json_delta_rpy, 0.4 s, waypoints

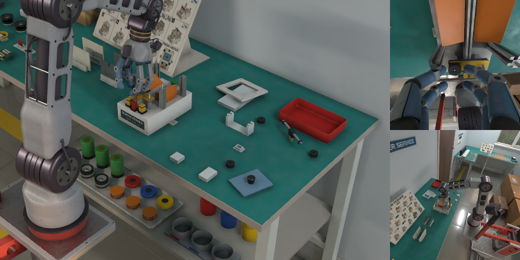R 678 61 117, -26 1 -97, -4 -100 0, 32, tips 18 -24 147, 18 25 146, -18 23 147, -18 -23 146. Base. Camera -389 -1053 1100, 62 51 -59, 64 -76 2

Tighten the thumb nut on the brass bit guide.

{"arm": {"position": {"x": 0.7, "y": -1.4, "z": -0.9}, "rotation": {"roll": -0.1, "pitch": 0.0, "yaw": 5.6}, "grip": 0.30, "thumb": {"thumb_x": 0.2, "thumb_y": -0.5, "thumb_z": 0.0}, "index": {"index_x": 0.0, "index_y": 5.8, "index_z": 1.6}, "middle": {"middle_x": 0.0, "middle_y": 0.1, "middle_z": 0.1}, "ring": {"ring_x": 0.0, "ring_y": -0.7, "ring_z": 0.0}}, "base": {"forward": 0.0, "left": -0.1, "turn_left": 0.0}}
